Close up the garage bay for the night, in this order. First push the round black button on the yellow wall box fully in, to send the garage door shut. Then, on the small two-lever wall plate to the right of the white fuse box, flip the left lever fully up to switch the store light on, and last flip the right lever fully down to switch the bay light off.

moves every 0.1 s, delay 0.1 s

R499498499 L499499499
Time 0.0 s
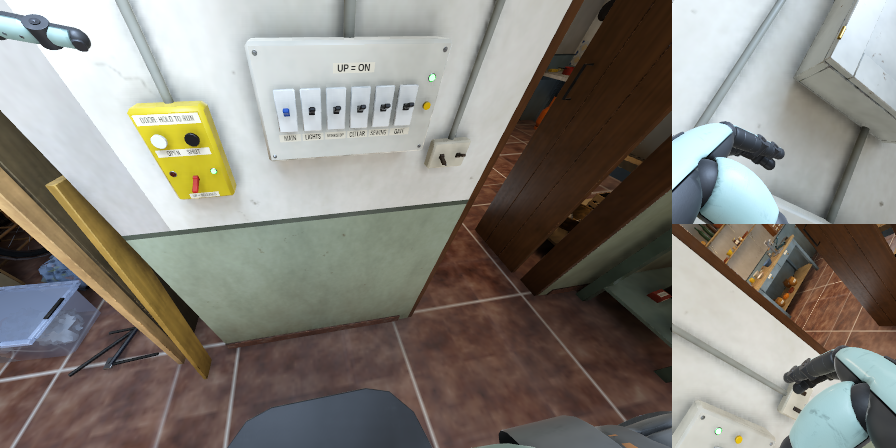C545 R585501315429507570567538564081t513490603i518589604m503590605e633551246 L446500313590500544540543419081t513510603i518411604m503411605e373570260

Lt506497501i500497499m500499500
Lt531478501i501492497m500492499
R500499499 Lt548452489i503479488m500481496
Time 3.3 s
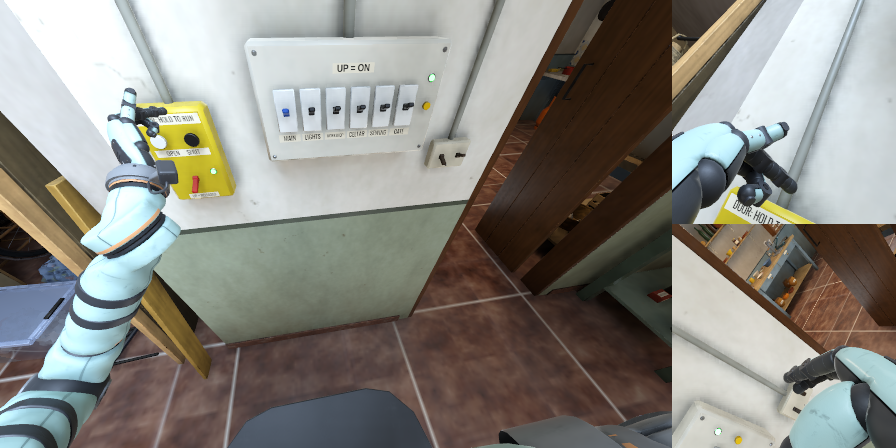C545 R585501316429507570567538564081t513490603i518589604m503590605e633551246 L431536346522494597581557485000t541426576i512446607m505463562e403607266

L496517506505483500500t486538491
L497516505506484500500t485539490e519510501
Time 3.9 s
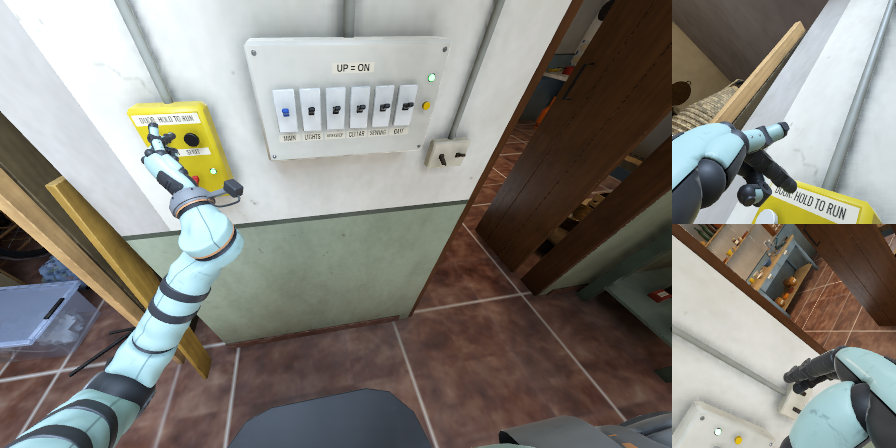C545 R585501315429507570567538564081t513490603i518589604m503590605e633551246 L428548350485483597579557523000t541426576i512446607m505463562e416613267

L499510501504489500500t485539490
L498505500502493500500t486538491i497506499
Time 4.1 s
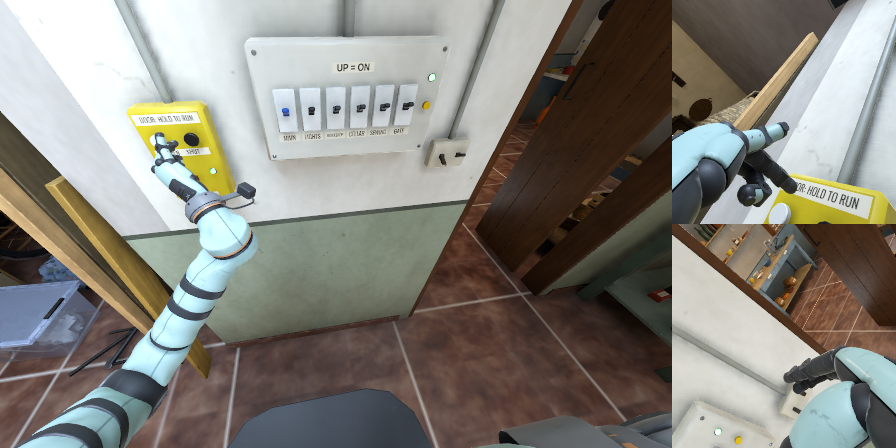C545 R585501315429507570567538564081t513490603i518589604m503590605e632551246 L427551350475479595576556533000t541426576i512446607m505463562e419614268

L498501499t486538490
Lt485539490
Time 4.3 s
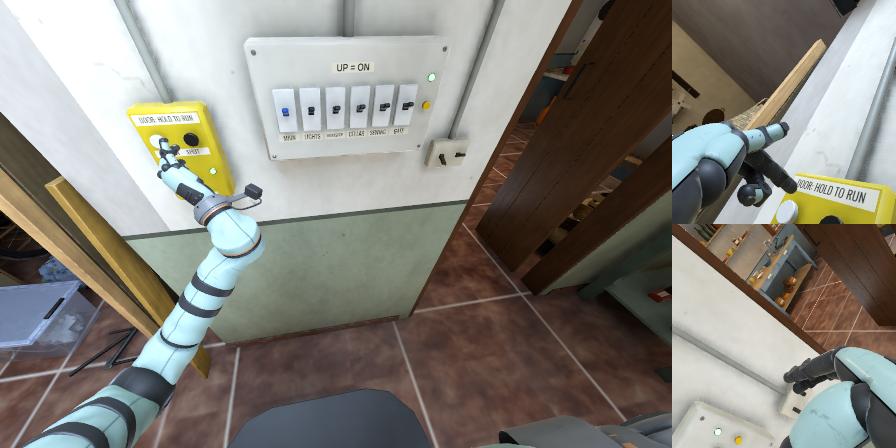C545 R585501315429507570567538564081t513490603i518589604m503590605e632551246 L427552350471478593574556536000t541426576i512445608m505463562e420614268

Lt486538491i497507498
Lt486538491
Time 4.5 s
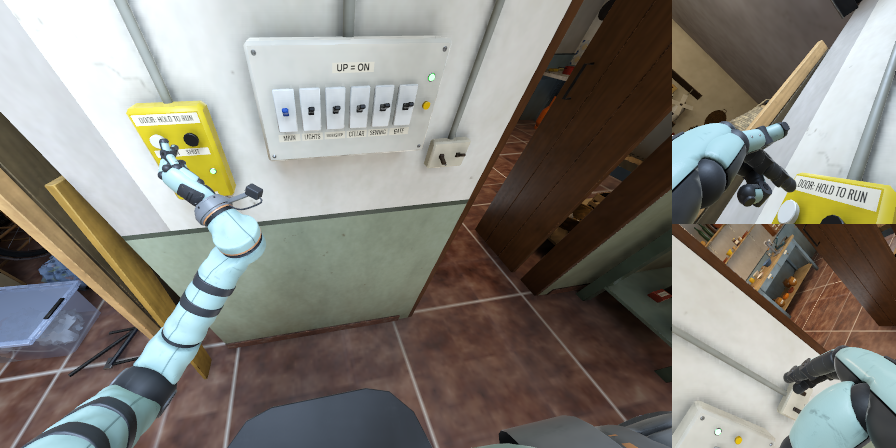C545 R585501315429507570567538564081t513490603i518589604m503590605e632551246 L427552350471478593574556536000t541426576i512445608m505463562e420614268

Lt485539490i497507498
Lt486538490
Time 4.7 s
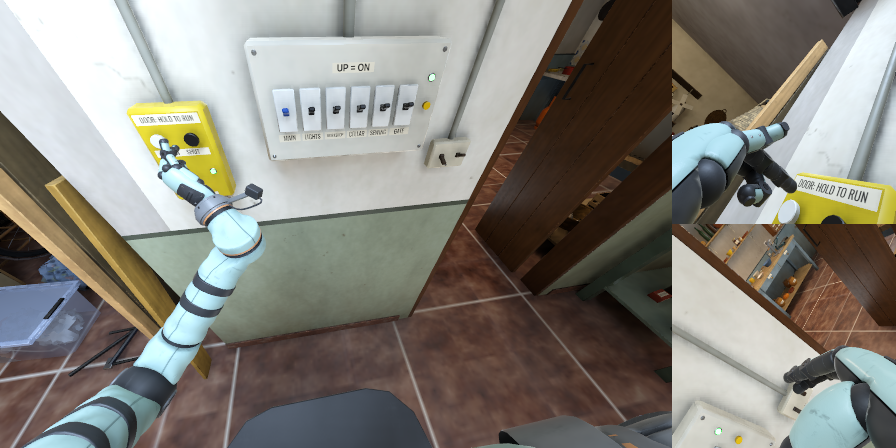C545 R585501315429507570567538564081t513490603i518589604m503590605e632551246 L427552350471478593575556536000t541426576i512446607m505463562e420614268

L498498498t486538490
L497497498t485539490i497506499
Lt485540490
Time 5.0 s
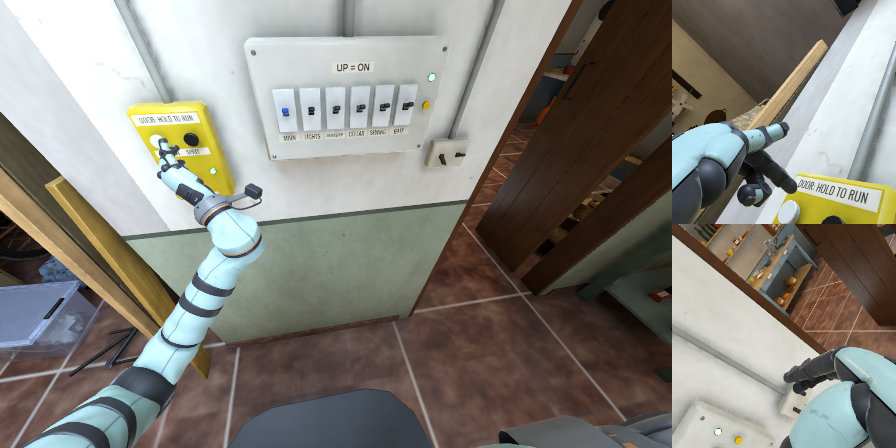C545 R585501315429507570567538564081t513490603i518589604m503590605e632551246 L427551350471478593575556536000t541426576i512446607m505463562e420614268

Lt486538490
Lt486538491i497507498
L498499501t486538490
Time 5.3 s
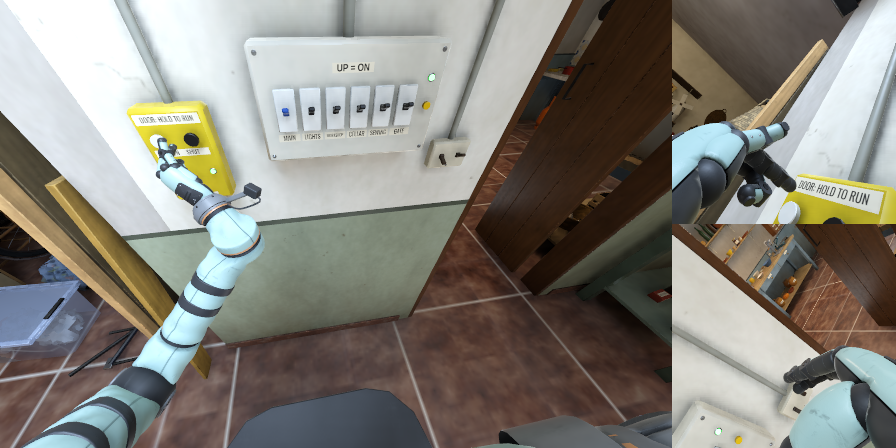C545 R585501315429507570567538564081t513490603i518589604m503590605e632551246 L427551350471478593575556536000t541426576i512445608m505463562e420614268

L494501511t486538491i497507498
L490502522t486538490
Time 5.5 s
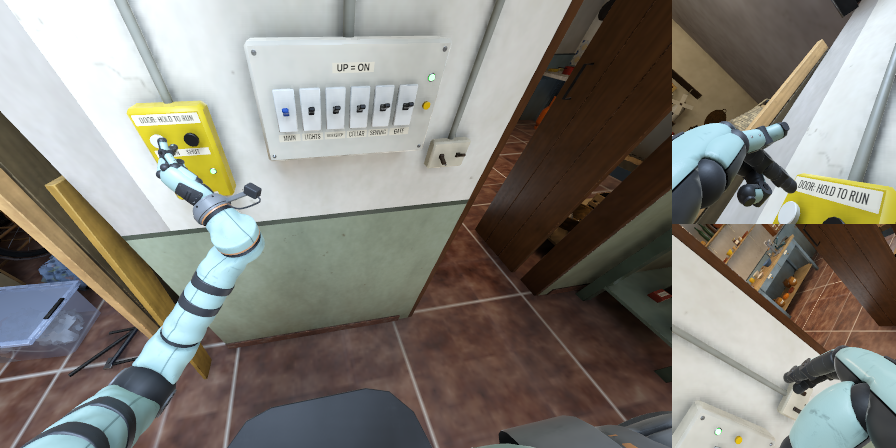C545 R585501315429507570567538564081t513490603i518589604m503590605e632551246 L426552351471478593575556536000t541426576i512446607m505463562e420614269

L491500523t486538491
L494499519t485539490i497506499
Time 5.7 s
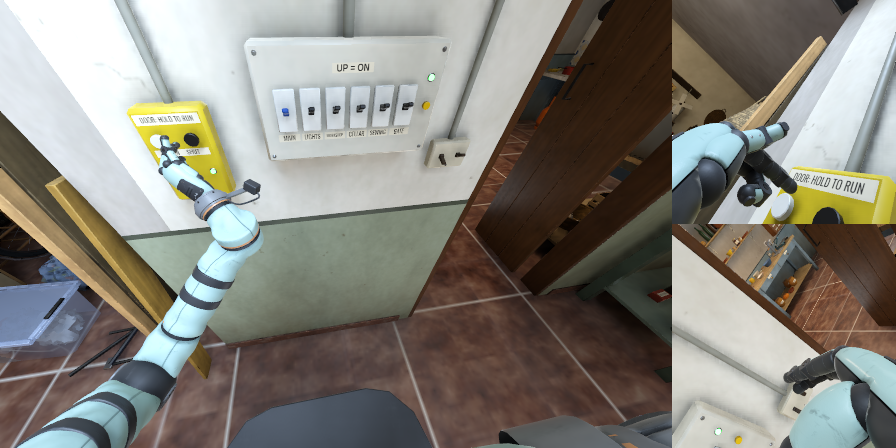C545 R585501315429507570567538564081t513490603i518589604m503590605e632551246 L424552357471478593574556537000t541426576i512446607m505463562e420611272

L496499513t486538490e500492509
L497498508t486538491e499494507
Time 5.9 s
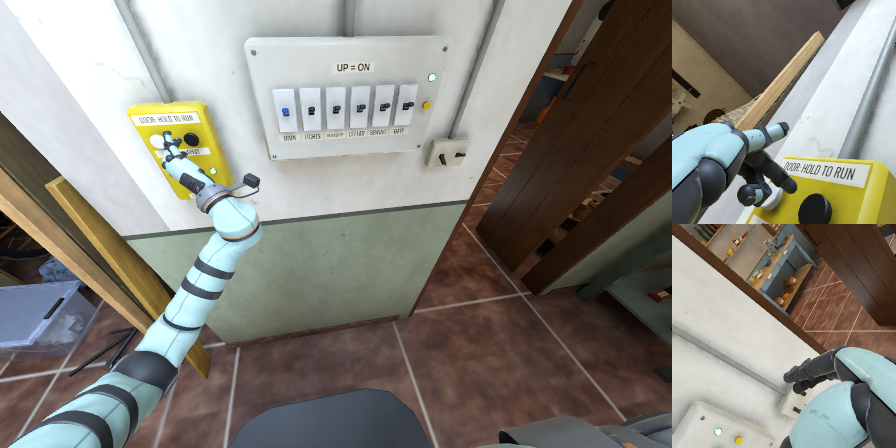C545 R585501315429507570567538564081t513490603i518589604m503590605e633551246 L423552361471478593574556536000t541426576i512445608m505463562e420610273

L498499506t485540490i497507498e500496505
L498499504t485539490e501497504
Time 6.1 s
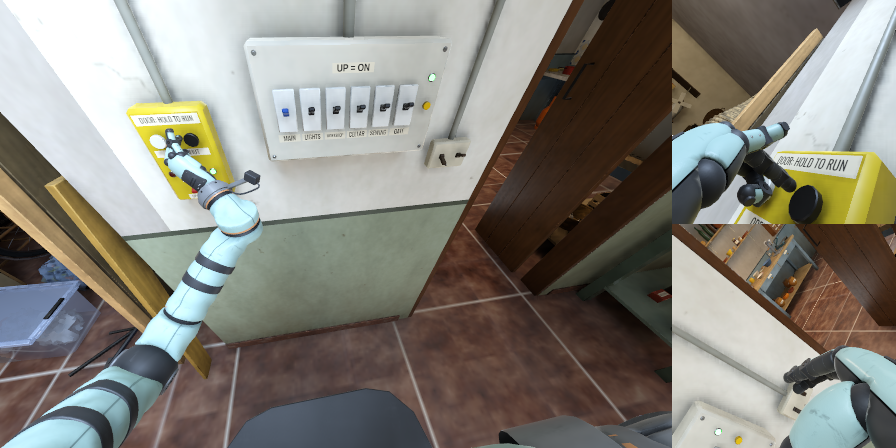C545 R585501315429507570567538564081t513490603i518589604m503590605e632551246 L423552363471478593574556536000t541426576i512445608m505463562e420609274

L499498502t486538490i497507498e501498503
L499499500t486538491e501499501
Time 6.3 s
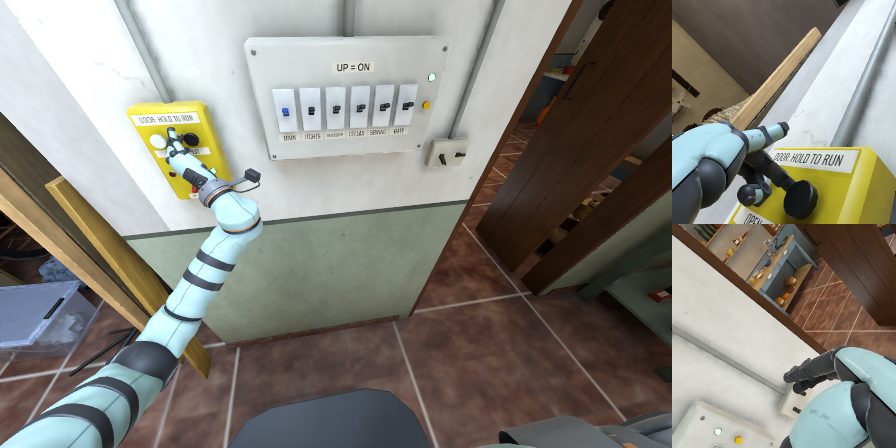C545 R585501315429507570567538564081t513490603i518589604m503590605e632551246 L422552364471478593574556536000t541426576i512446607m505463562e420608275

Lt485540490i497507499e500499500
Lt486538491i497508498
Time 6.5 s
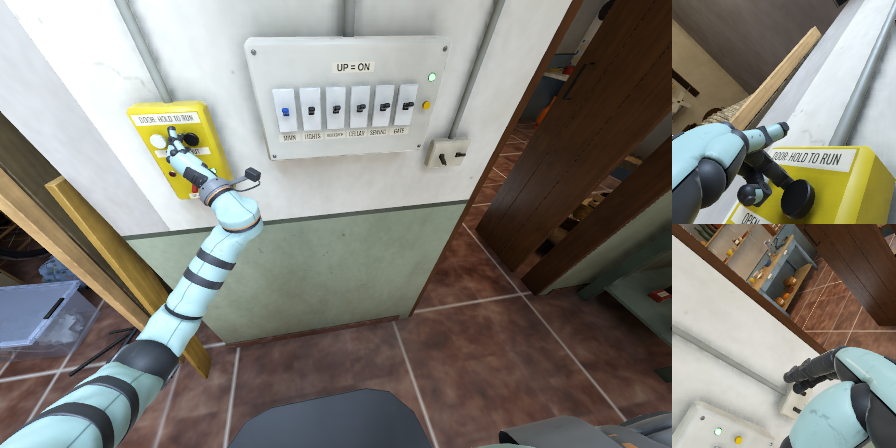C545 R585501315429507570567538564081t513490603i518589604m503590605e633551246 L423552364471478593575556536000t541426576i512446607m505463562e420608275

Lt486539490i497508498
L499499500t485539490i497507498
